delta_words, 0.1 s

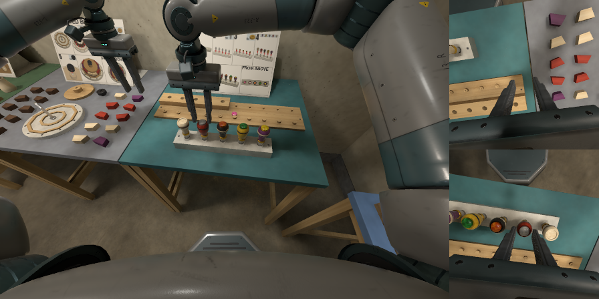R -75 337 378, 0 100 0, -99 0 12, 38. L -341 318 521, 0 100 0, -99 0 13, 42. Base. Camera 470, 0 80 59, 100 0 0

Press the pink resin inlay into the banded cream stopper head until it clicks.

R right 13 up 11 away 18 ccw 1 L right 0 B500500500
